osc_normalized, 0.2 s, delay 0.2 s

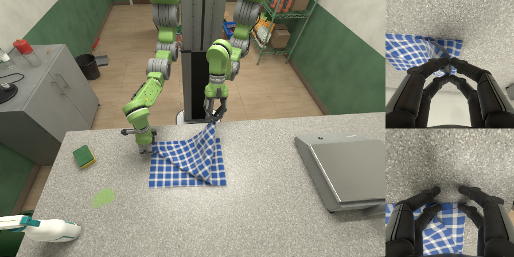R 603 -321 17, 0 -3 -100, -100 2 0, 30, tips 18 -23 146, 18 23 146, -18 23 147, -18 -23 147. L 552 -15 152, 42 -4 -91, -1 100 -4, 0, tips 18 7 147, 18 -8 147, -18 -5 148, -18 5 148. Camera 1028 -150 741, -58 5 -81, 8 100 0

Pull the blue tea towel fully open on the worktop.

[-0.001, 0.002, 0.001, 0.000, 0.000, 0.000, 0.53, 0.000, 0.000, 0.000, 0.000, 0.000, 0.000, 0.000, 0.000, 0.000, 0.000, 0.000, 0.000, -0.133, 0.291, -0.017, -0.024, -0.057, 0.062, 1.00, 0.000, 0.000, 0.000, 0.000, 0.000, 0.000, 0.000, 0.000, 0.000, 0.000, 0.000, 0.000]
